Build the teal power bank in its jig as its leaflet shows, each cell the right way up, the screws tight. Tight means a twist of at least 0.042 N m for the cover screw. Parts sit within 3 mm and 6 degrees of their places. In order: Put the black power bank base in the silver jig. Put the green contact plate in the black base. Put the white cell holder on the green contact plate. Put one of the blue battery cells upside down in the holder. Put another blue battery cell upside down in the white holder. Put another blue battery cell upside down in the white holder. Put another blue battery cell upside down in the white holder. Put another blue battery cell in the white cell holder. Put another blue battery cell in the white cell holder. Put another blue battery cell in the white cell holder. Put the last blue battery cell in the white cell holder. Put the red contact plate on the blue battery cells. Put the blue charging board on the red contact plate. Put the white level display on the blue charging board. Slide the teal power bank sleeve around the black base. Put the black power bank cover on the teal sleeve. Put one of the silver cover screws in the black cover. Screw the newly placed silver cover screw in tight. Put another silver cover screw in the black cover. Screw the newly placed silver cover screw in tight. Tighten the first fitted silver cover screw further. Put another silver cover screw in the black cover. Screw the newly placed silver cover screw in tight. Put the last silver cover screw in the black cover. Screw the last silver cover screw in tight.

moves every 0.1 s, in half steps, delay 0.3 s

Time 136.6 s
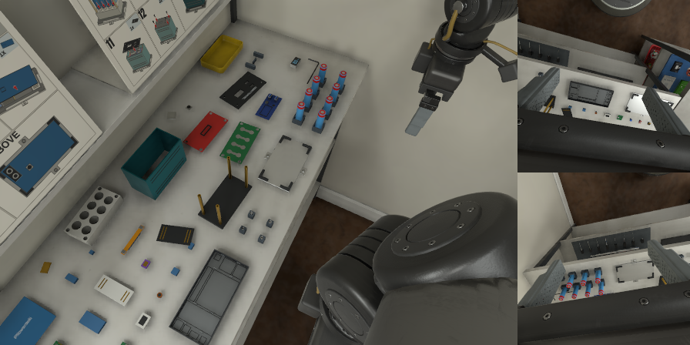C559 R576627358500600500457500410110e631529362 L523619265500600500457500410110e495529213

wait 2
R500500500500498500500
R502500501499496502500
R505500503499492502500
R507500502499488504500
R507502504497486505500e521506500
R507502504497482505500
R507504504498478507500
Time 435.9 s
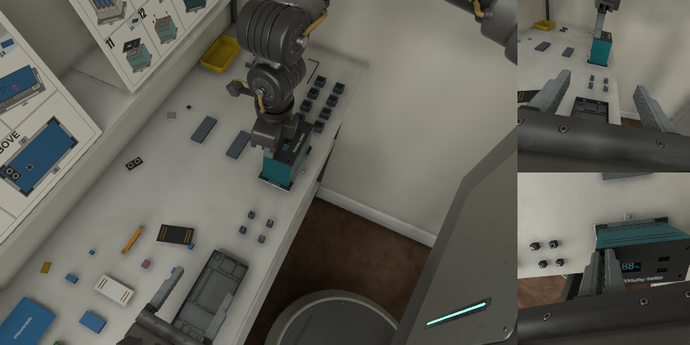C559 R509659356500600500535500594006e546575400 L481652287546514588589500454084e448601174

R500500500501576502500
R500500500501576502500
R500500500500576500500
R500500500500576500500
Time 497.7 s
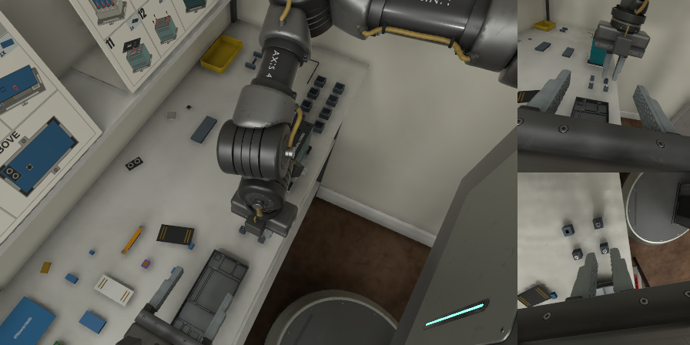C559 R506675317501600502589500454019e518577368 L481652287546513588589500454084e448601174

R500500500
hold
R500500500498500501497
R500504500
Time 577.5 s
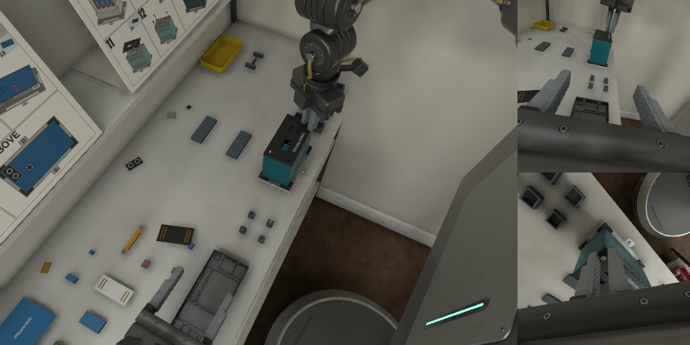C559 R532659374500600500559501419013e575578413 L481652287546514588589500454084e448602174

R500500500502436499500
R502500499502438499500
R500500500500436500500
R501500502499436498500
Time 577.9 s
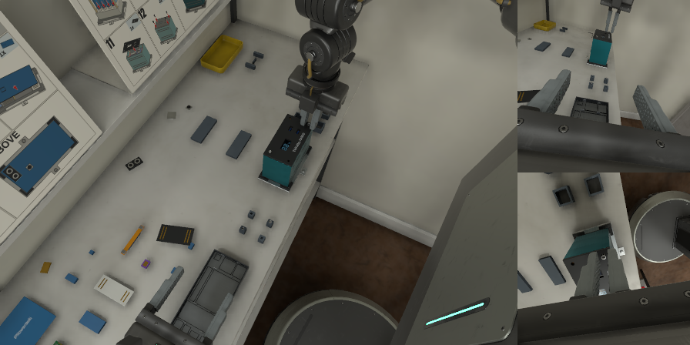C559 R531658374499600500589501454013e575578413 L481652287546514588589500454084e448602174

R500500500499436498500
R500500500500438500500
R500500500500438500500
R500500500500436500500
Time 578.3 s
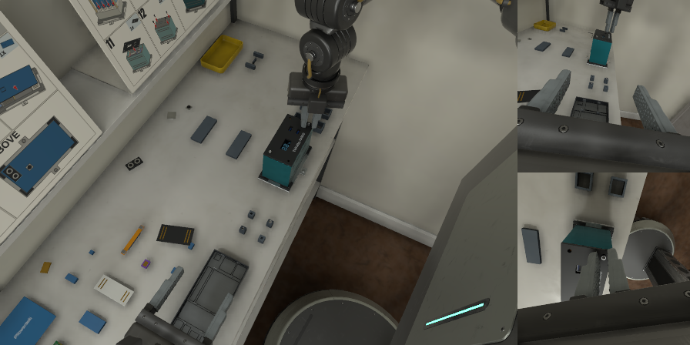C559 R532659374500600501600500499013e575578413 L481652287546514588589500454084e448602174

R500500500500436500500
R500500500500436500500
R500500500500436500500
R502498499500436500500
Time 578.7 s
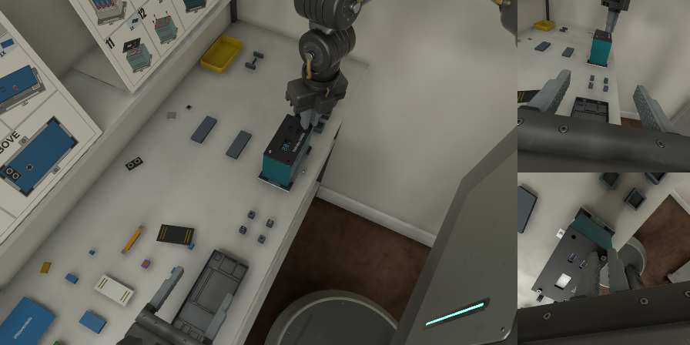C559 R531659374500600500590500544013e575578413 L481652287546514588589500454084e448602174

R502498499500436500500
R500500500500436500500
R500500500500450500500
R500500500500476500500
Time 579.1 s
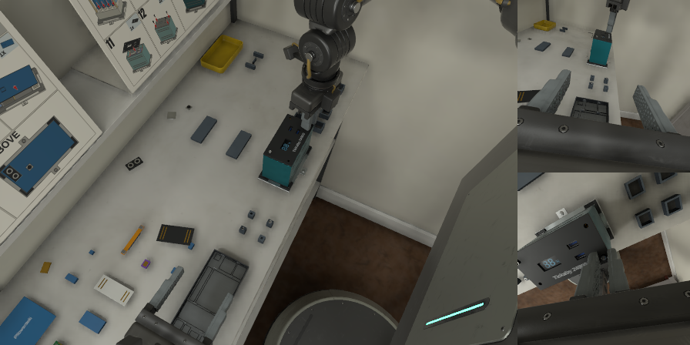C559 R531659374500600500561500579013e575578413 L481652287546514588589500454084e448602174

hold
hold
hold
hold
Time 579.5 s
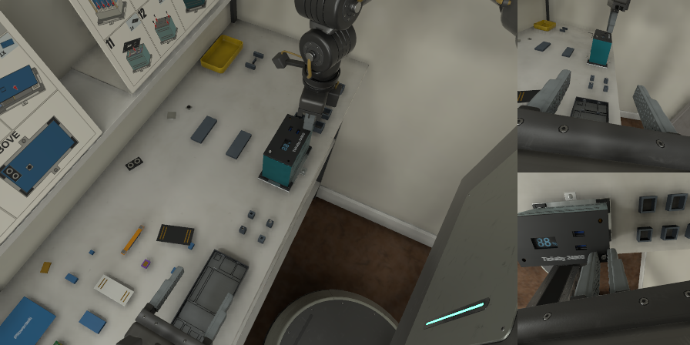C559 R532658374500600501530500595013e575578413 L481652287546514588589500454084e448602174

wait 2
R500500500500500500497
R500500500500500500497
R500500500500500500505
R500500500500500500505
R500500500500500500505
R500500500500500500505
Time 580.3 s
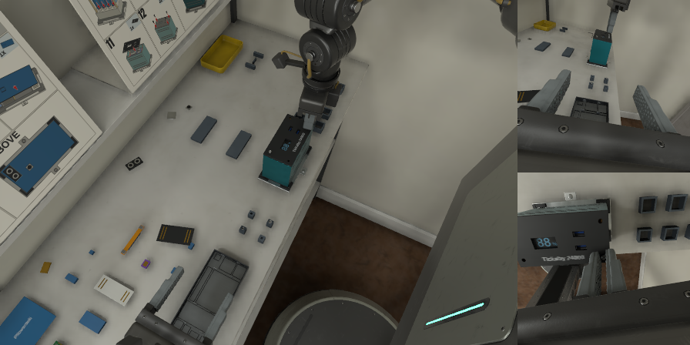C559 R531659374500600501531500595007e575578413 L481652287546514588589500454084e448602174

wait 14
R500500500500518500500
R500500500500550500500
R500500500500572500500
R500500500500580500500
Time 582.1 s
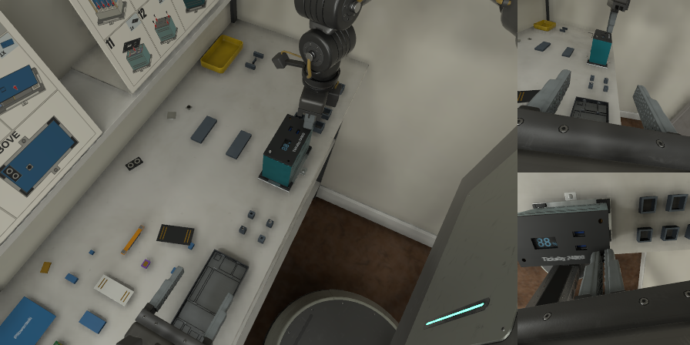C559 R531659374500600500532500595006e575578413 L481652287546514588589500454084e448602174

R500500500500582500500
R502500499501584502500
R502500499501582502500
R502500499500582500500
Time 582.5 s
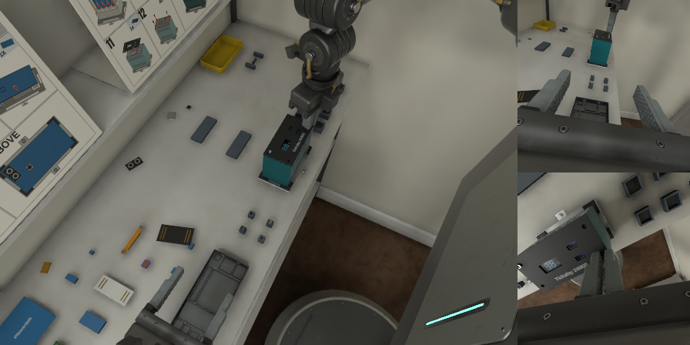C559 R531659374500600500574500567006e575578413 L481652287546514588589500454084e448602174

R502500499499582498500
R500500500500582500500
R500500500500582500500
R500500500500584500500
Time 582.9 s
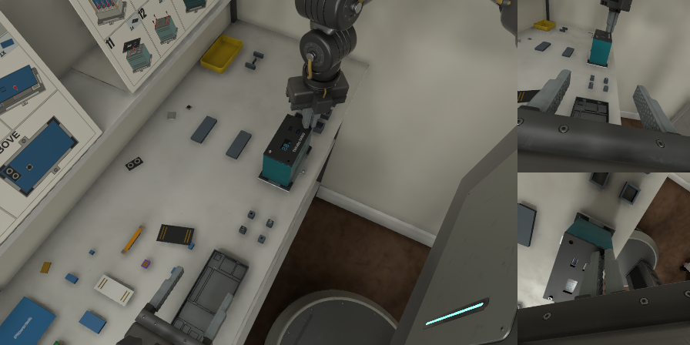C559 R531659374500600501599500513006e575578413 L481652287546514588589500454084e448602174

R502500499498584501500
R502500499498582501500
R500500500500582500500
R500500500500584500500
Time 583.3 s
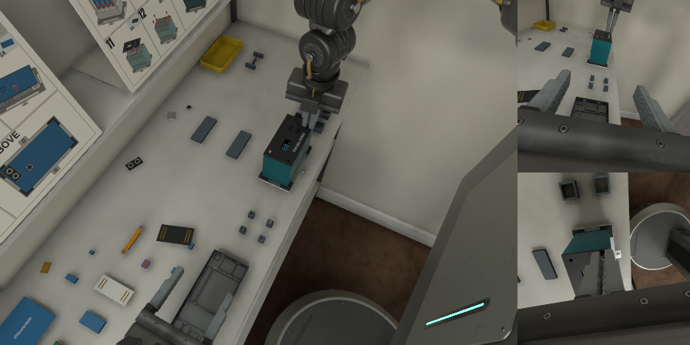C559 R531659374500600501589500455006e574578412 L481652287546514588589500454084e448602174

R500500500500582500500
R500500500500582500500
R500500500500582500500
R500500500500582500500
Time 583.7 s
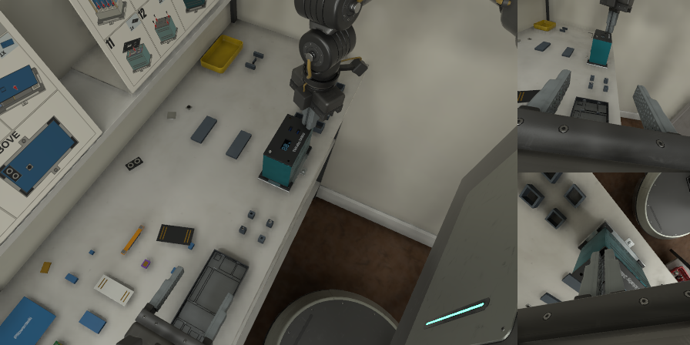C559 R531659374500600500548500413006e575578413 L481652287546514588589500454084e448602174

R500500500501582502500
R500500500501564502500
R500500500498534501500
hold
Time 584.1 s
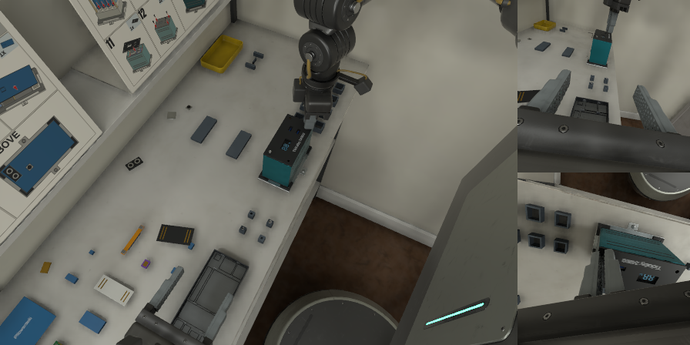C559 R531659374500600501491501400006e575578412 L481652287546514588589500454084e448602174

hold
R500500500500500500514
R500500500500500500507
hold
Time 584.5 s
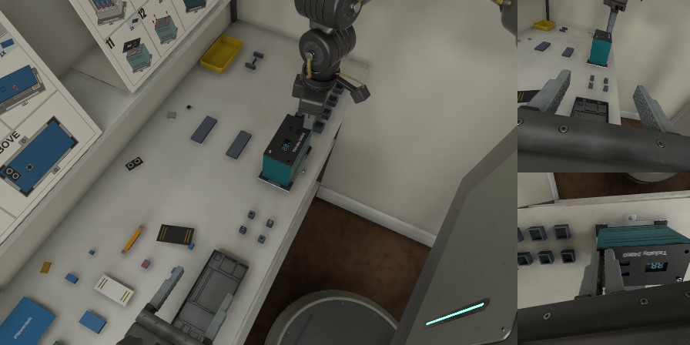C559 R531659374500600500469500405006e575578413 L481652287546514588589500454084e448602174

hold
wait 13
R500500500500486500500
R500500500500462500500
R500500500500444500500
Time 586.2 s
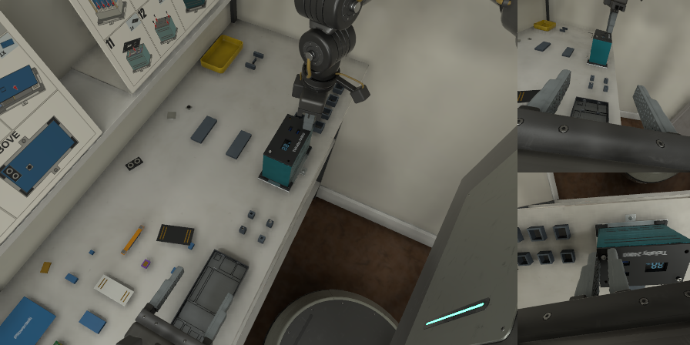C559 R531659374500600500469500405013e575578413 L481652287546514588589500454084e448602174

R502500499500436500500
R502500499500434500500
R502500499500436500500
R500500500502436499500
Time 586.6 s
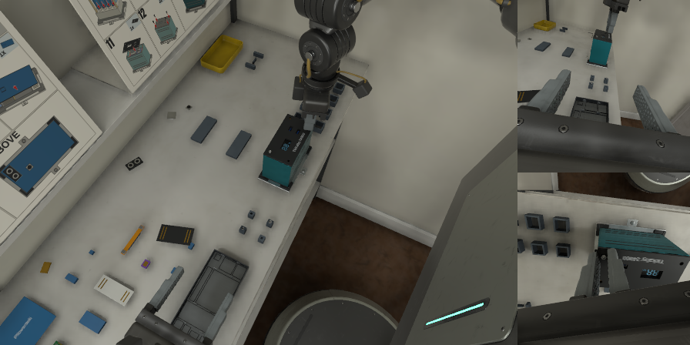C559 R531659374500600500492500400013e575578413 L481652287546514588589500454084e448602174

R500500500502436499500
R500498500500438500500
R500498500500438500500
R500500500500436500500
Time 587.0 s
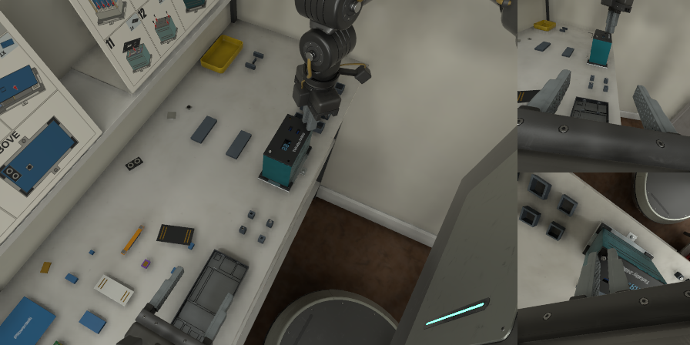C559 R532659374500600500539500408013e575578413 L481652287546514588589500454084e448602174

R500500500500434500500
R500500500500436500500
R500500500502436499500
R500500500502436499500
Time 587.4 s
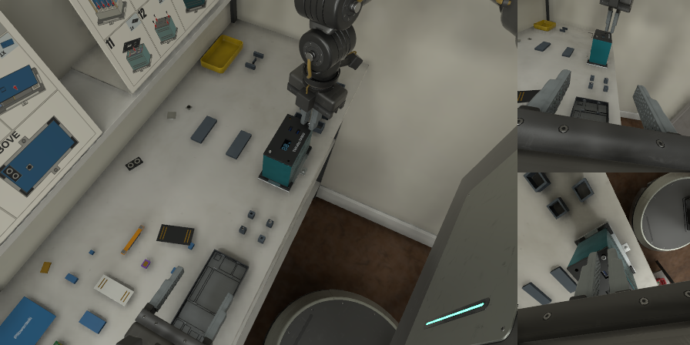C559 R532659374500600500575500434013e575578413 L481652287546514588589500454084e448602174

R499500498500436500500
R500500500500438500500
R500500500500438500500
R500500500500436500500
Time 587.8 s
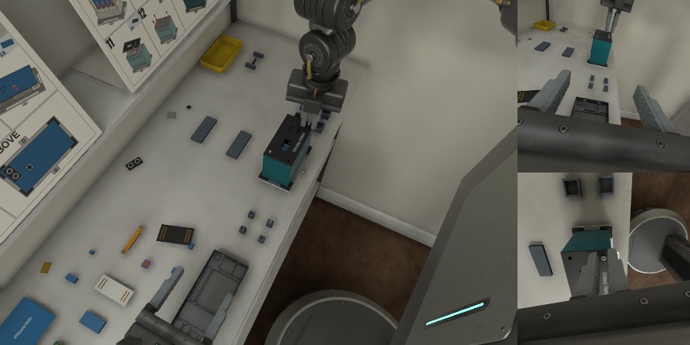C559 R532659374500600501597500476013e574578412 L481652287546514588589500454084e448602174

R500500500500436500500
R501500502500436500500
R500500500502436499500
R500500500502436499500
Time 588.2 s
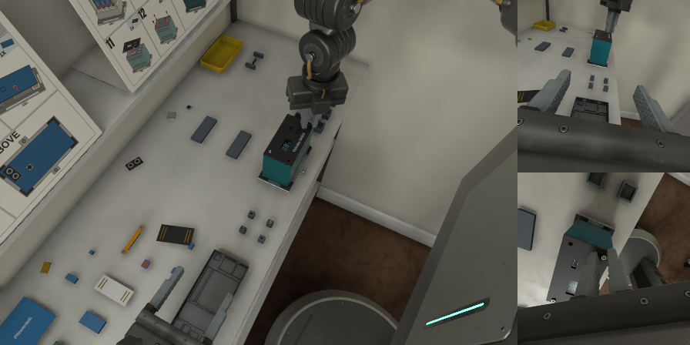C559 R531659374500600501598500521013e574578412 L481652287546514588589500454084e448602174

R500498500500436500500
R500498500499436498500
R500500500500436500500
R500500500500436500500
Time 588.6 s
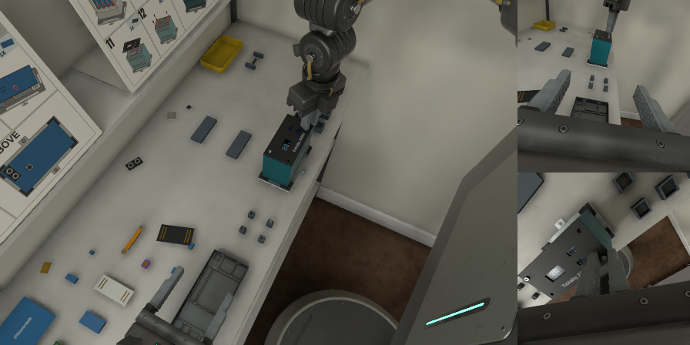C559 R531659374500600501577499563013e574578412 L481652287546514588589500454084e448602174

R500500500500450500500
hold
R500500500500494500500
hold
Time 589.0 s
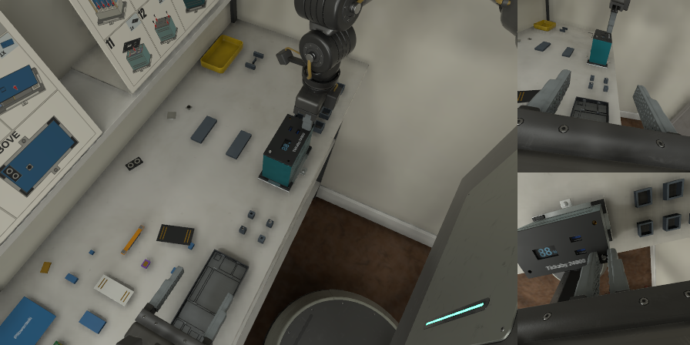C559 R531659374500600501541499591013e574577413 L481652287546514588589500454084e448602174

hold
hold
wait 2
R500500500500500500497
R500500500500500500497
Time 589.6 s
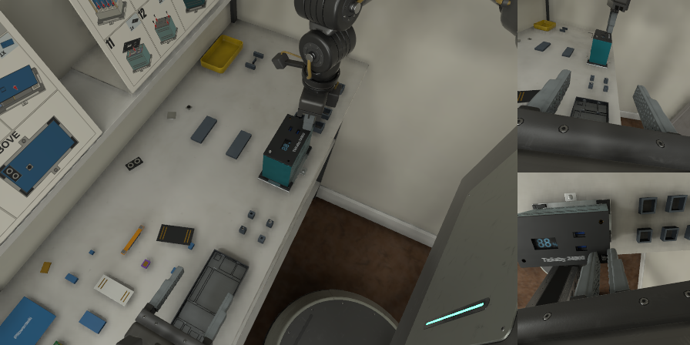C559 R531659374500600501531499595013e574578412 L481652287546514588589500454084e448602174

R500500500500500500497
hold
hold
hold
hold
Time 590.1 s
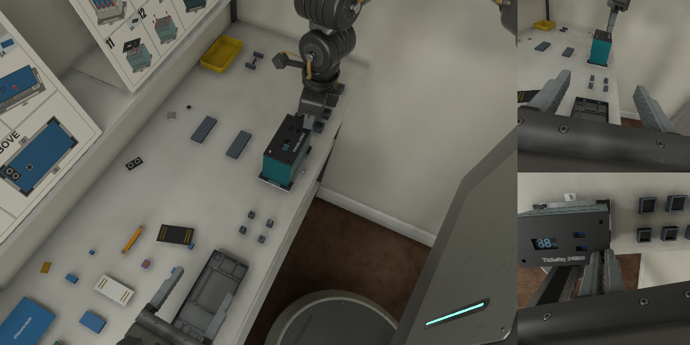C559 R531659374500600501531499595006e574578412 L481652287546514588589500454084e448602174

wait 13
R500500500500518500500
R500500500500550500500
R500500500500574500500
R500500500500580500500
R500500500500582500500
R500500500500582500500
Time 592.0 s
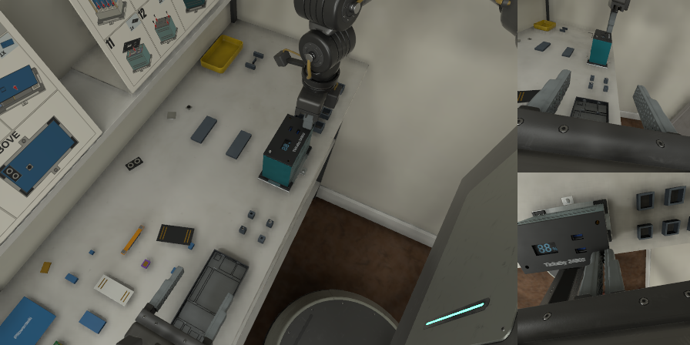C559 R531659374500600501546499589006e574578412 L481652287546514588589500454084e448602174

R500500500501582502500
R500500500501582502500
R500500500500584500500
R500500500498584501500
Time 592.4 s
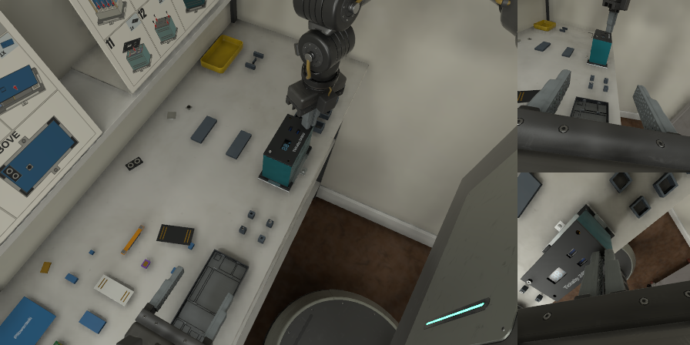C559 R531659375500600501588499548006e574577412 L481652287546514588589500454084e448602174

R500500500500582500500
R500500500500582500500
R500500500500582500500
R500500500501584502500
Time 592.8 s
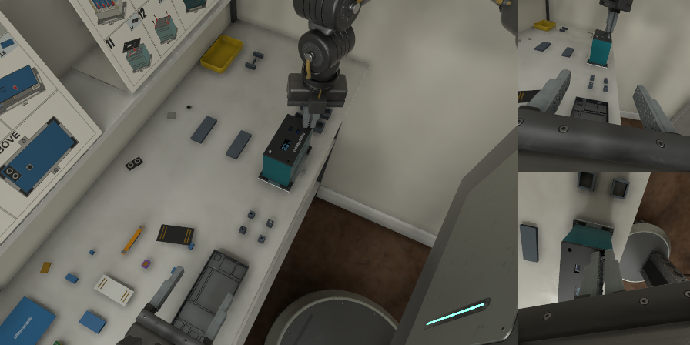C559 R532659375500600501600500491006e574578412 L481652287546514588589500454084e448602174

R500500500501582502500
R500500500498584501500
R500500500498582501500
R500500500500582500500
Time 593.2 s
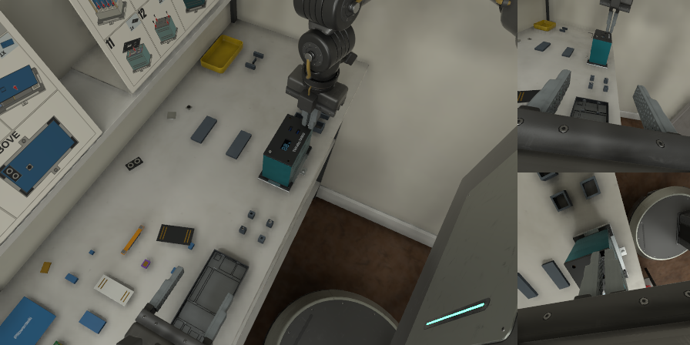C559 R532659375500600501577500437006e574578412 L481652287546514588589500454084e448602174

R500500500500582500500
R500500500500582500500
R499500498500584500500
R500500500500564500500
